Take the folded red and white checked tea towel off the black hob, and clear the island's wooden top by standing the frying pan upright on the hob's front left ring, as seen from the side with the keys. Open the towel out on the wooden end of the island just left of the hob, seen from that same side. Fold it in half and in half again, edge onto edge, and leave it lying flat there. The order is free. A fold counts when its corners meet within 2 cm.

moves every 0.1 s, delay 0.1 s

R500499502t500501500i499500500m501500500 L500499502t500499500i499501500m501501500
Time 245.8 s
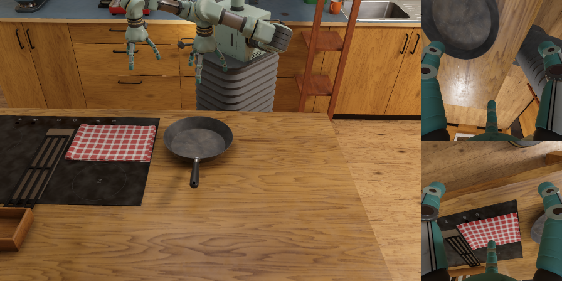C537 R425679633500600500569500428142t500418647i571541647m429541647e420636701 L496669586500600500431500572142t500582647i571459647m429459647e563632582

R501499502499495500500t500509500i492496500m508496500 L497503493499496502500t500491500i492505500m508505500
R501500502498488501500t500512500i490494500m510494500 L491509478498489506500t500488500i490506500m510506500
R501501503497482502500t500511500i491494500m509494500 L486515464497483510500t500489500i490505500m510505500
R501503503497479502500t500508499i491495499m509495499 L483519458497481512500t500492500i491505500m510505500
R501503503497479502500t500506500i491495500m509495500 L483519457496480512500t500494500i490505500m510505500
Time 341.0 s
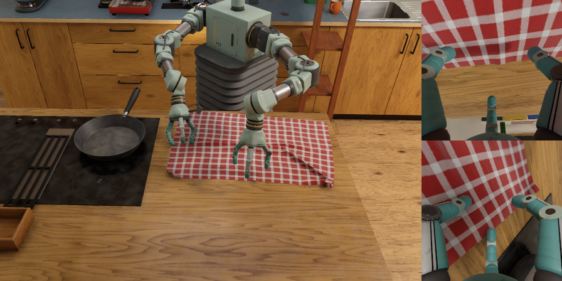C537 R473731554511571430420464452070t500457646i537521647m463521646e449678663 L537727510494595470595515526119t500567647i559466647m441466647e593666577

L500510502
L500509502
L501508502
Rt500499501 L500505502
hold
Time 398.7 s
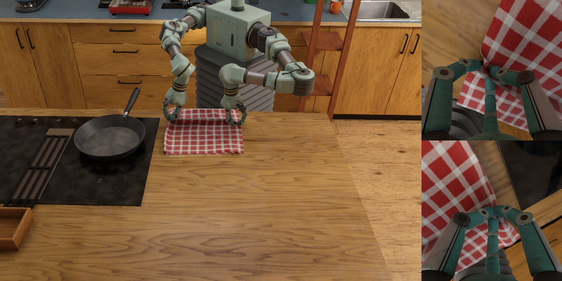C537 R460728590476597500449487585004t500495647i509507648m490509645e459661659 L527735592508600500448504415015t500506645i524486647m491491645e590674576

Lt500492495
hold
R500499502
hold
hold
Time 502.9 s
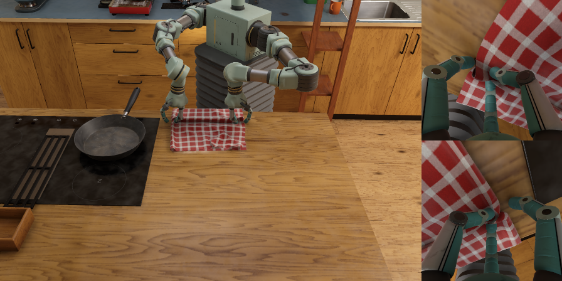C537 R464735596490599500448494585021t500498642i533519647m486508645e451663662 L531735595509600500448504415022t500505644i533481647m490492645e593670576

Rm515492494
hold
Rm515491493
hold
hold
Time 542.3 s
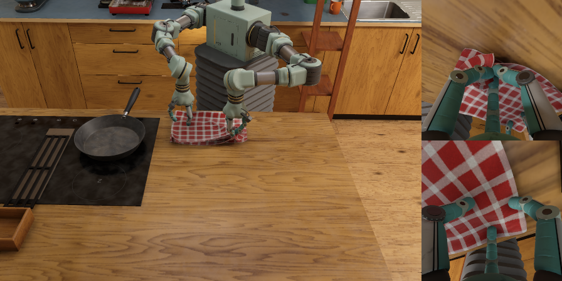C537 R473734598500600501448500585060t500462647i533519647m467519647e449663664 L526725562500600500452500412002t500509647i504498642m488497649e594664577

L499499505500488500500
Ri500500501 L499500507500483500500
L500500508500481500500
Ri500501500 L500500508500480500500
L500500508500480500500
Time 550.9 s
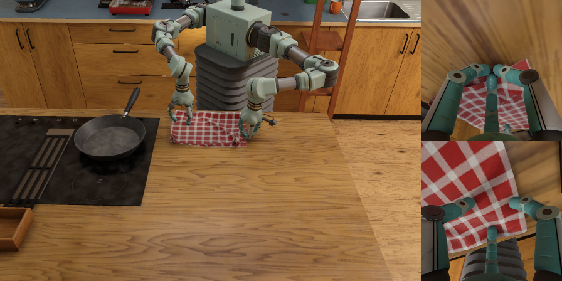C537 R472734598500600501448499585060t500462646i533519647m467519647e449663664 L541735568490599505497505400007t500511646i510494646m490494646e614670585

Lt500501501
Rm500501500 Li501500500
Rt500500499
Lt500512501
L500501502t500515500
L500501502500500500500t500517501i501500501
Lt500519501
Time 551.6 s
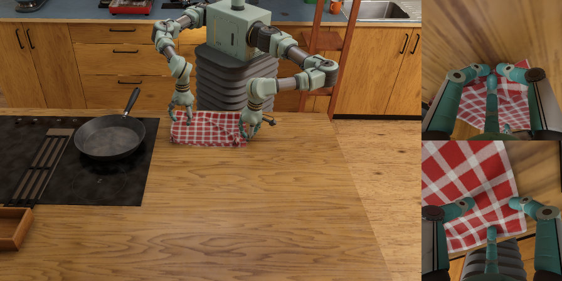C537 R472734598500600500448499585060t500462646i533519647m467519647e449663664 L541735568490599505497505400012t500519645i510495646m490495646e614670585

hold
hold
Lt500512502
Lt500514502
Lt500514503
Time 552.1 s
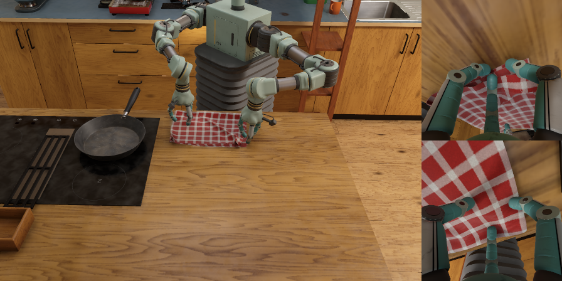C537 R472734598500600501448499585060t500462646i533519647m467519646e449663663 L541735568490599505497505400021t500533645i510495646m490495646e614670585

Lt500513502
Lt500509502
Lt500504502
Lt500498502
Lt500494502
Lt500492501
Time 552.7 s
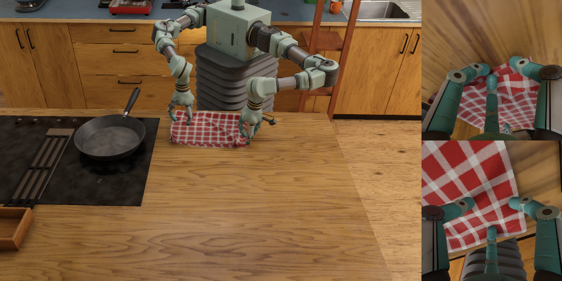C537 R472734598500600501448499585060t500462646i533519647m467519646e449663663 L541734567489599504497504400026t500539647i511494647m490494646e614670585

L501503503500500500500t500491499
L501504504499500500500t500492497
Rt500500501 Lt500496497
Lt500503497
Lt500506501
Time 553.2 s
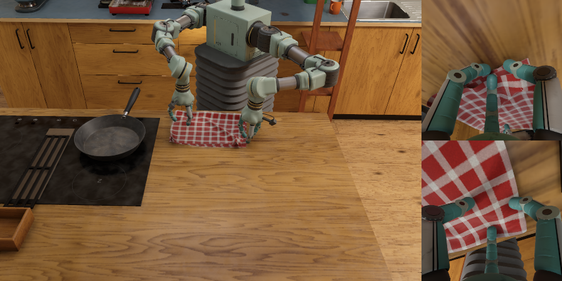C537 R473734598500600501448499585060t500462646i533519647m467519646e449663663 L541735567489599502498502400018t500528645i510496646m490495646e615670586

L500499501500500500500t500506502
hold
hold
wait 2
Rm500500501 Lt500511500
Rt500500499
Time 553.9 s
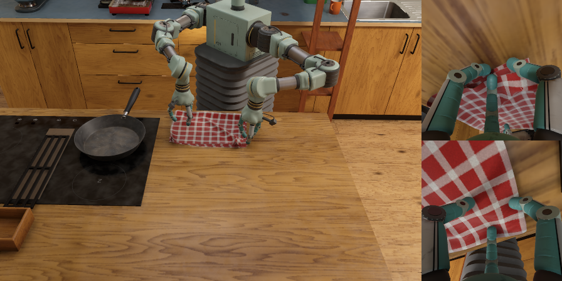C537 R472734598500600500448500585060t500462647i533519647m467519647e449663664 L541735567489599502498502400022t500535646i510495646m490495646e615670586

hold
Lt500503500
L500499502
hold
hold
Rm500500499
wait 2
L499497504500500496500
Rt500500501 L498496506500500493500
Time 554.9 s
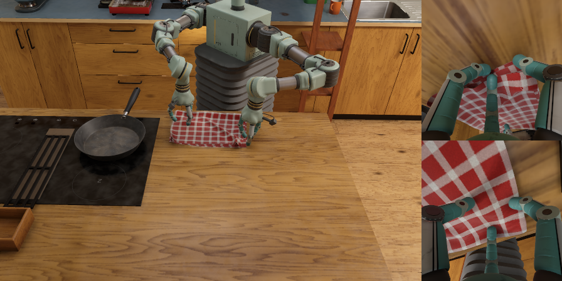C537 R473734598500600501448499585060t500462646i533519647m467519646e449663664 L541735567489599502498502400029t500545646i510495646m490495646e615670586

L497498506
L498501504
L500503502499500499500
L501503502
Rm501500501
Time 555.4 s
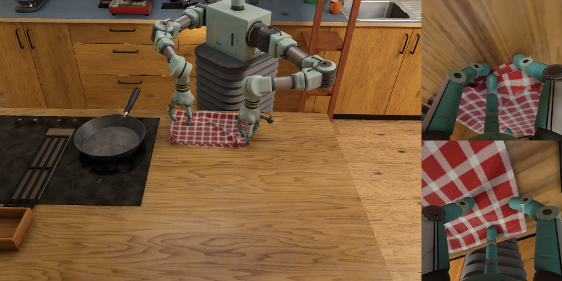C537 R472734598500600500448500585060t500462647i533519647m467519646e449663664 L540735569495600502498502400029t500545646i510494647m490495646e611670584

hold
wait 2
Rt500500499m500500499 L500502501502500499500
L500502501503500498500
L500502501503500498500
hold
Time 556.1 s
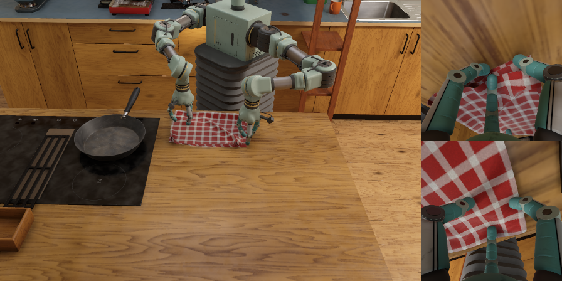C537 R473734598500600501448499585060t500462646i533519647m467519646e449663663 L540735569496600502498502400029t500545646i510495647m490495646e611670584

hold
Lt500510501
Rt500500501m500501501
hold
hold
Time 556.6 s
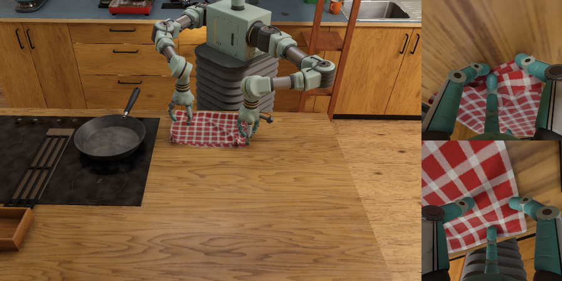C537 R472734598500600500448499585060t500462647i533519647m467519646e449663663 L540735569497600503498503400032t500548646i511494647m490495646e610670583

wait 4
Rt500500499
hold
hold
hold
L501502501
L501501501500500500500
hold
Rt500500501
hold
Rm500500499
hold
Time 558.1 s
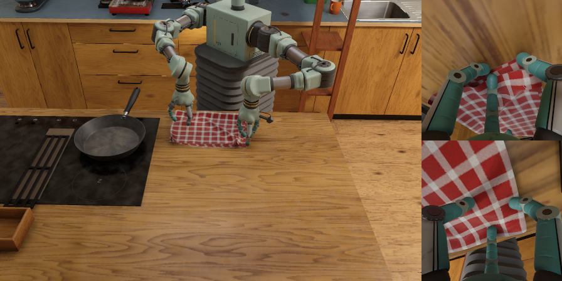C537 R472734598500600501448499585060t500462647i533519647m467519646e449663663 L540735569497600502497502400033t500550647i511494647m490496646e610670583

Lt500510500
hold
Rm500500501
hold
Rt500500499
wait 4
Rt500500501
hold
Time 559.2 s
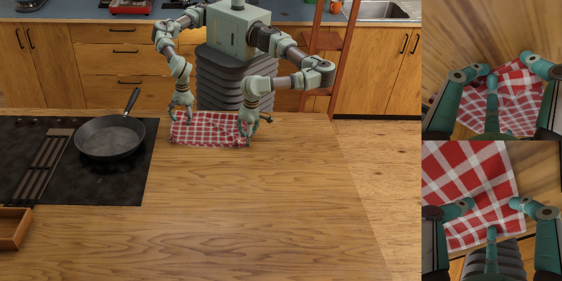C537 R472734598500600501448499585060t500462647i533519647m467519647e449663663 L540735569497600502497502400036t500556647i511494647m490496646e610670583

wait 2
L500494500
Rm500501500 L499487500500500499500
L495478498499500498500
L489474498498500497500
L476477496498500498500
L472484495498500498500
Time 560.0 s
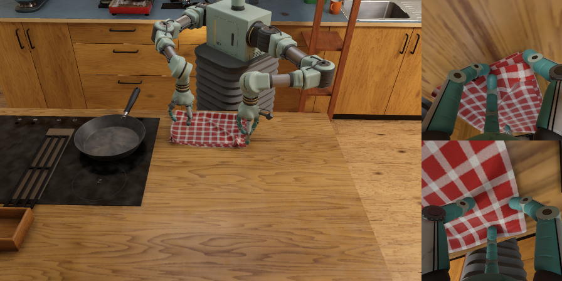C537 R473734598500600501448499585060t500462647i533519647m467519647e449663664 L539729568499600502498501400040t500560647i511494647m490494646e608669582

R500499502t500500499 L479492497
hold
hold
hold
Lt500483500i509494500m490494500
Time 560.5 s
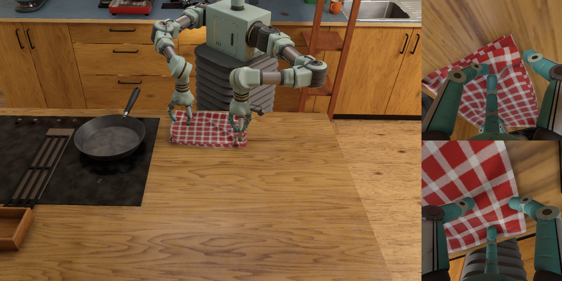C537 R472734598500600501448499585060t500462646i533519647m467519647e449663664 L532726566500600500498500400040t500560647i511494647m490494646e601667579

Rt500500501 Lt500474501
Rm500499500 Lt500476501
Lt500478500
Lt500486499
hold
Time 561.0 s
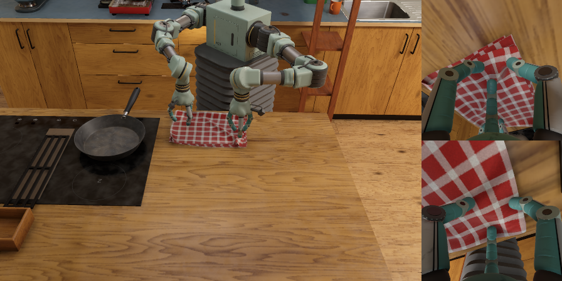C537 R472734598500600501448499585060t500462647i533519647m467519647e449663664 L532726566500600500498500400035t500532648i519489647m480489646e601667579

hold
hold
Rt500499500
Rm500500499
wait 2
Rm500500501
Rm500500501 L495498500
L480498497
Rt500500499 L465500494
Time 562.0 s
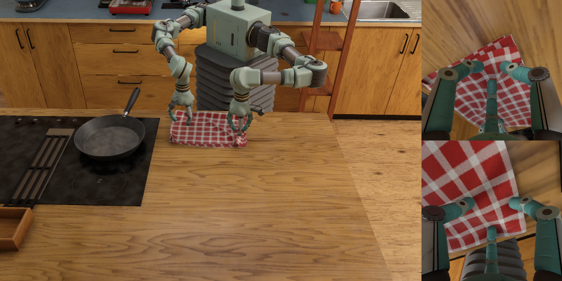C537 R473734598500600500448499585060t500462647i533519647m467519647e448663664 L531726566500600500498500400030t500523647i520489647m480489646e601667579

L459504494
L463509495
Rt500500501 L475514497
R501498502t500500501 L486516499
Rm500501500 L497514500
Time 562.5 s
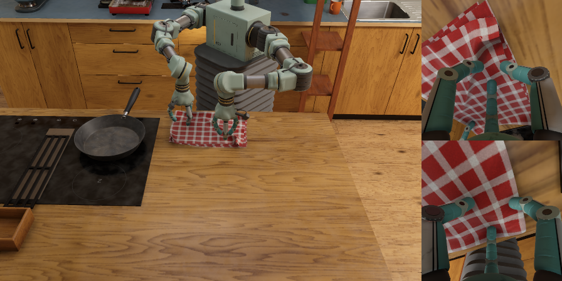C537 R472734598500600501448499585060t500462646i533519647m467519647e449663664 L516729563501600500498500400030t500523647i520489647m480489646e586668575

L504510501
L510505501
L513502502
L515500501
L515499501
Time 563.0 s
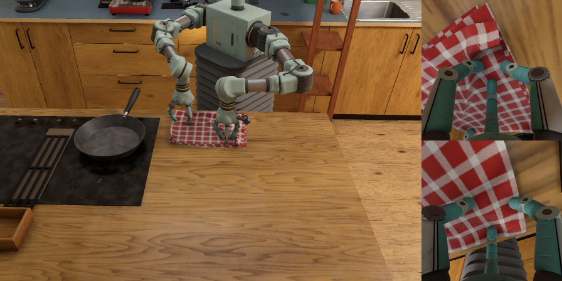C537 R473734598500600501448499585060t500462647i533519647m467519647e449663664 L519733563500600500498500400030t500523647i520489647m480489646e588670575

L516499501
L516498501
L516498501
L516498501
L515499502
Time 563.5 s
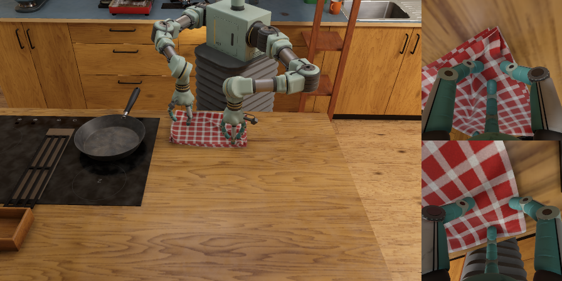C537 R473734598500600501448499585060t500462647i533519647m467519647e449663664 L526734563500600500498500400030t500523647i519489647m480489646e594670577

L515499501
Rm500499500 L515499501
L515498501
hold
hold
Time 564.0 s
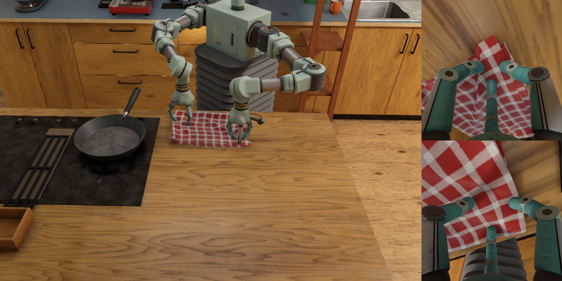C537 R473734598500600501448499585060t500462647i533519647m467518647e449663664 L532734563500600500498500400029t500523647i518489646m480489646e600670579

Rm500501500
hold
hold
hold
L500494501
L498488501
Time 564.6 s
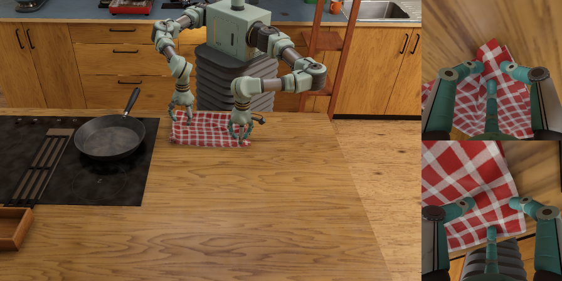C537 R473734598500600501448499585060t500462647i533519647m467519647e449663664 L533733563500600500498500400029t500523647i519489646m480489646e601670579

L493483502
L486482502
L477484502
L475488502
L482493502
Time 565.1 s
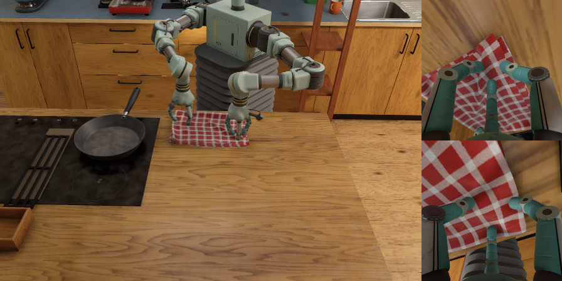C537 R473734598500600501448499585060t500462647i533519647m467519647e449663664 L529728563500600500498500400030t500523647i519488647m480489646e597668578

L492497502
hold
hold
R500494502 L508504503t500499500m501500500
R500488502 L514510504
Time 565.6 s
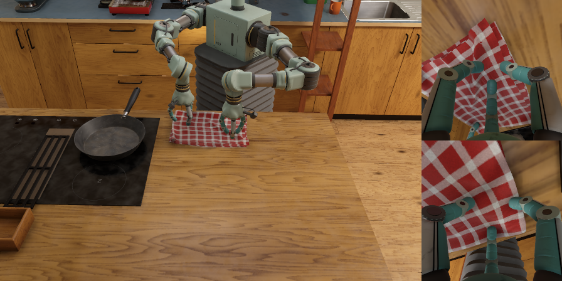C537 R473734598500600501448499585060t500462647i533519647m467519647e449663664 L524727563500600500498500400030t500523647i519488647m480489646e593668577

R499480503 L518515504
R499474504 L515514504
R497468505 L508511503
R495464506 L502508502
R494461507 L496505500
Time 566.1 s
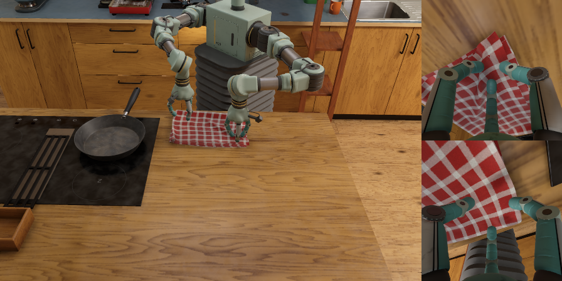C537 R472726599500600500448499585060t500462647i533519647m467519647e448657665 L530732564500600500498500400029t500522647i519488647m481489646e599670578

R495461507 L493502499
R497469506 L492500498i500501500
R498480504 L493498498i499501500
R499491503 L494496499
L496491500
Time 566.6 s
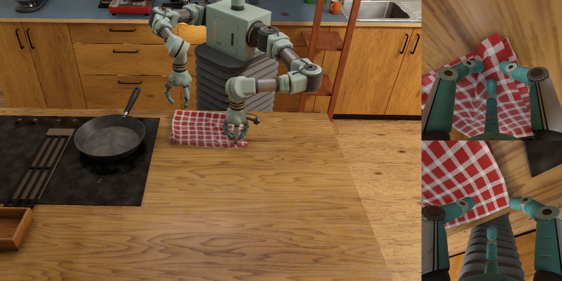C537 R470712601500600500448500585060t500462647i533519647m467519647e447648667 L527734563500600500498500400029t500522647i520489647m481489646e596671577

R500498502 L497481501
L499471502
L499464503
L500464504
L500474503
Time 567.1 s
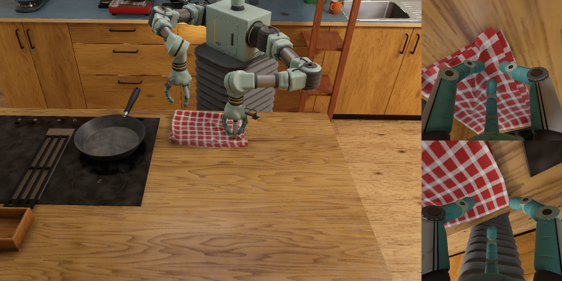C537 R470711601500600501448499585060t500462647i533519647m467519647e447647667 L526726563500600500498500400028t500522647i519489647m481489646e595668577

hold
hold
hold
hold
hold
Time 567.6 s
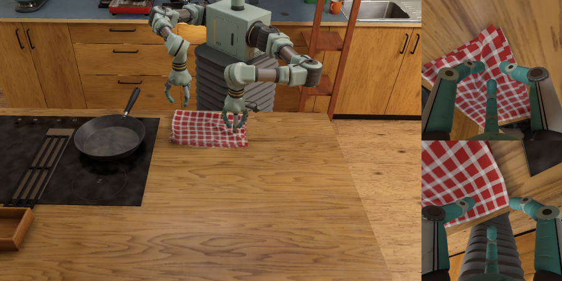C537 R470712601500600501448499585060t500462647i533519647m467519647e447647667 L526720563500600500498500400028t500522647i519489647m481489646e595665577

hold
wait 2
L509504499507500500500
L519509497515500500500
R501499502 L527513495521500500500
R501499502 L528514495522500500500
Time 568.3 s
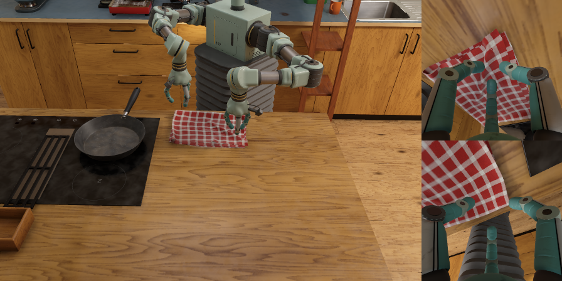C537 R470711601500600500448499585060t500462647i533519647m467519647e447647667 L530722562500599510498510401028t500522647i519489647m481489646e596666578

L526513496521500500500
L524514497520500500500
L517513498514500500500
L510514500508500499500
L504513501
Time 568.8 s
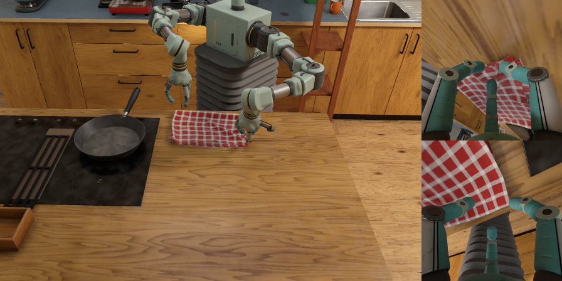C537 R470712601500600501448499585060t500462647i533519647m467519647e447647667 L540728561500592538498538408028t500522647i519489647m481489646e599669578

L501511502
L500509501
L499506500
L499503498
L499501496
